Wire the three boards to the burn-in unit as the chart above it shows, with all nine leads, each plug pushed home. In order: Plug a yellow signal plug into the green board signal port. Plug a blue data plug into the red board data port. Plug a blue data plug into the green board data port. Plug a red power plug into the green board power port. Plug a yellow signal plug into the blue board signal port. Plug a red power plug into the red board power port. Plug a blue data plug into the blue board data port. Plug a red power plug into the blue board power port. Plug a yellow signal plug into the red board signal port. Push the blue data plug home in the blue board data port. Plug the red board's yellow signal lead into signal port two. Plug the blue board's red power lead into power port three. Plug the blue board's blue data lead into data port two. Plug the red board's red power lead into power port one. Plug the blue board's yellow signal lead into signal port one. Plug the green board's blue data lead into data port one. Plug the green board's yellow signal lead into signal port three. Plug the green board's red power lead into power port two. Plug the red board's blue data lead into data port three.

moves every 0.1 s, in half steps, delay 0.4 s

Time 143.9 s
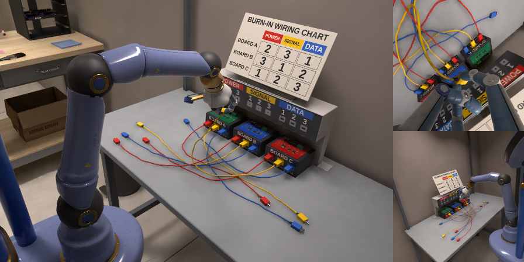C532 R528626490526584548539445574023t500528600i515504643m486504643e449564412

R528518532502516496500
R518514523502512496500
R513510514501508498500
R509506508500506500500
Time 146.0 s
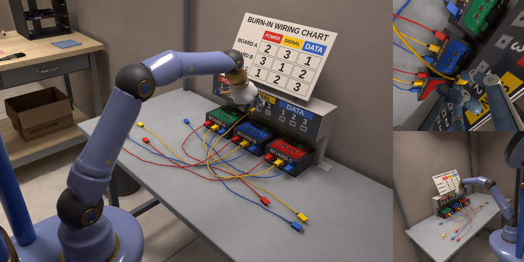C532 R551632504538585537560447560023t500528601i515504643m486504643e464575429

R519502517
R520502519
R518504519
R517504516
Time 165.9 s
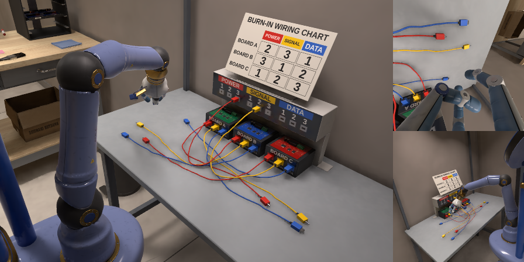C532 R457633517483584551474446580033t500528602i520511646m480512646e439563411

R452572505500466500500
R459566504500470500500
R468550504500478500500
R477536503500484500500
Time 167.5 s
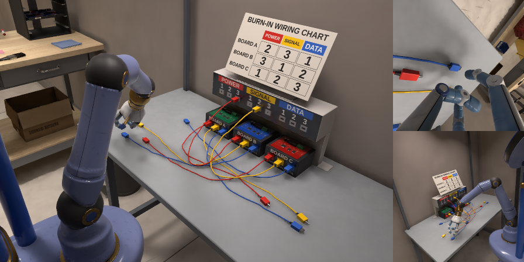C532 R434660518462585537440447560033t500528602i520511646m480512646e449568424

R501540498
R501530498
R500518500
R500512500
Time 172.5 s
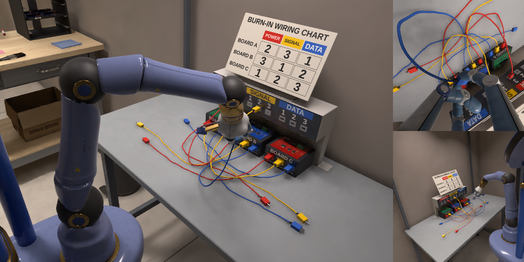C532 R533630454516586548525449582023t500528601i514504644m486505644e446563401

R568510549504528495500
R558516551504526495500
R549516549503522497500
R544516545503520497500
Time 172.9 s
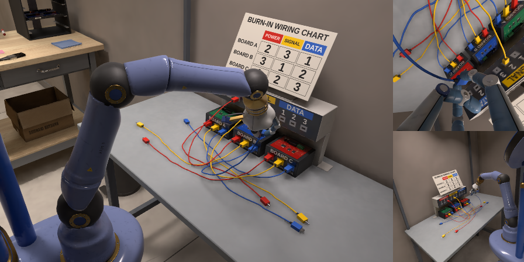C532 R555627460529584545545446572023t500528601i514504644m486505644e462568407

R536514537503516497500
R527510529503512497500
R518506519501508498500
R510504511501506498500
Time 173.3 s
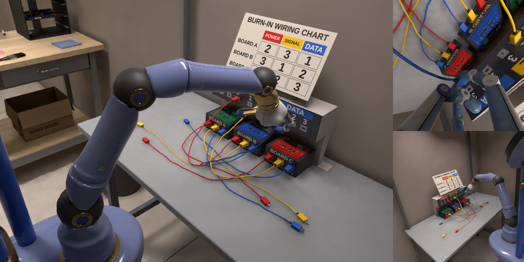C532 R568630470537583541556444562023t500528601i514504644m486505644e470573415

hold
R501500503
hold
hold
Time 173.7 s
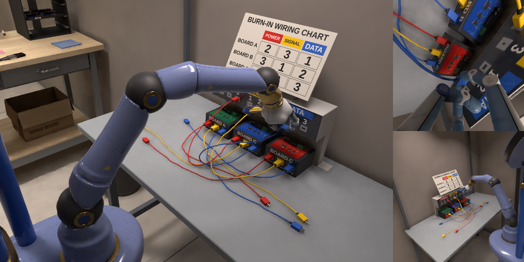C532 R573632475541582539560443556023t500528601i514504644m486505644e473576418

hold
R505498504501500503500
R509496508499502506500
R514498513499502506500
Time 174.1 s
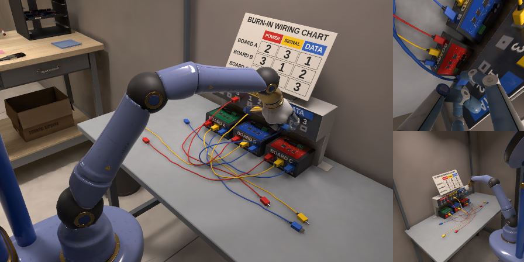C532 R573632476542582539560443555022t500528601i514504644m486505644e473576419

R513498514500502504500
R512498512
R511500509
R511500509
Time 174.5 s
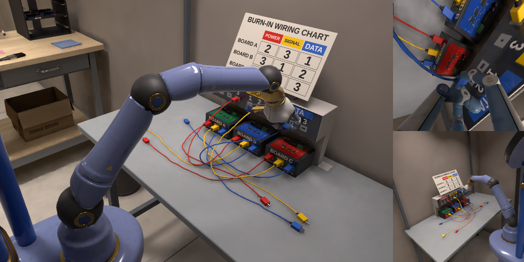C532 R575632477540583538562445555023t500528601i514504644m486505644e475578420

R511500509
R509502508
R509502508
hold
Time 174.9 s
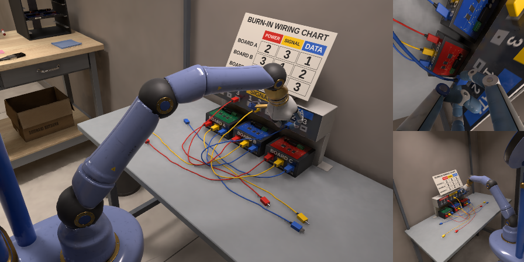C532 R577632480539584538564445554022t500528601i514503644m486505643e479582422

R504502506
hold
hold
hold
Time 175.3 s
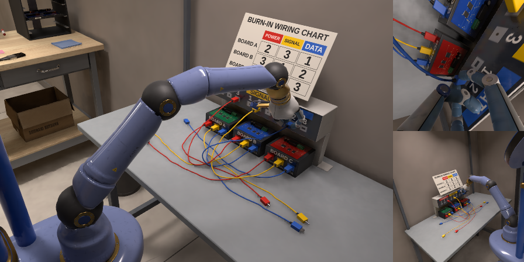C532 R578632481539584538564445554022t500528601i514500642m486502642e480583423

R508502508
R510504511
R513504514
R516504518
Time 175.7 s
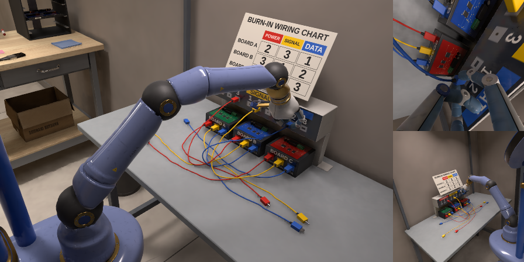C532 R578632481539584538564445554022t500528601i514500642m486502642e480583423

R514504517
R513504514
hold
hold
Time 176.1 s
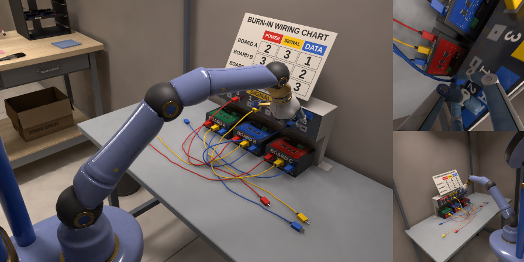C532 R580631482539584538564446555022t500528601i514497641m486500642e483586424

hold
hold
R501504503
R495502496
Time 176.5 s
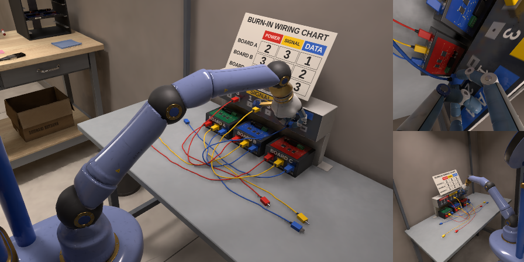C532 R581632483539584538564446554022t500528601i514496641m486499641e484587425

R490502493
R490502493
R493500495
hold
hold
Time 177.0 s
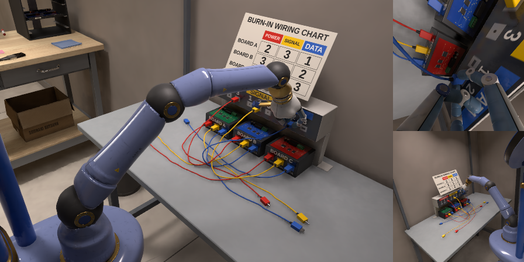C532 R580632482539584538564445554022t500528601i514500643m486503643e482585424

Rt500500499i503503499m498503499
Ri507504499m493504499
hold
Rt500500501i507504498m493503498
R500500500499500502500i504505502m496503502
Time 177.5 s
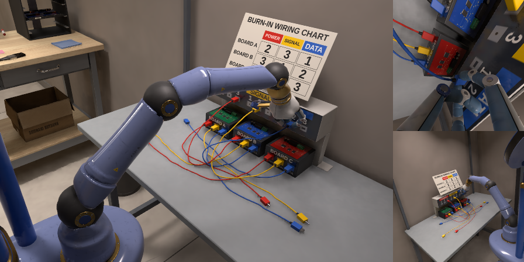C532 R579632482539584538564445554023t500528601i514503644m486506644e481584423

Rt500500502i501504503m500502503
Ri497502503m503500503
Ri497501502m503500502
hold
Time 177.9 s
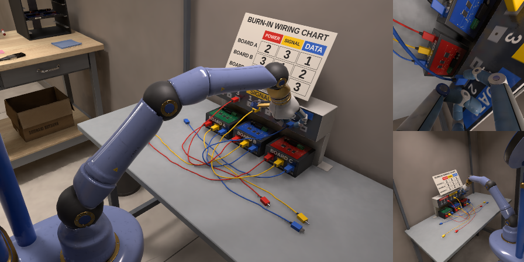C532 R579632482539584538564445554034t500528601i521508642m479510642e481584423

Ri499500501
hold
hold
R495492496
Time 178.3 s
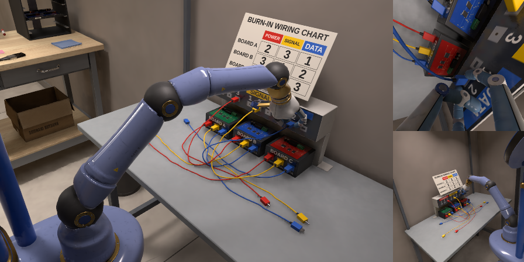C532 R579632482539584538564446555034t500528602i520511646m480512646e481584424

R490482489
R479468478500496500500
R467456466500490500500
R446452453500480500500
R429456452500470500500
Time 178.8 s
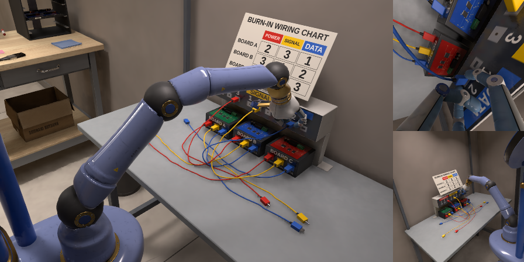C532 R578631481539584538564446555033t500528602i520511646m480512646e480583423

R416472473500466500500
R408492502499464502500
R403506524499464502500
R401514533499464502500
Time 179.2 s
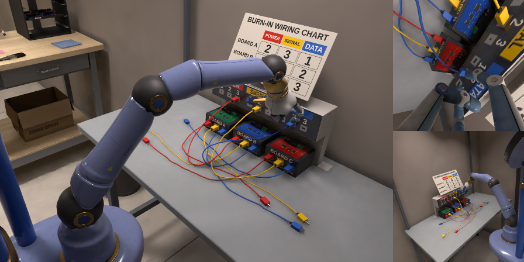C532 R569622473535584542557445561033t500528603i520511646m480512646e471574414

R399516537497466501500
R401516538497466501500
R402516536499466502500
R402516536499466502500
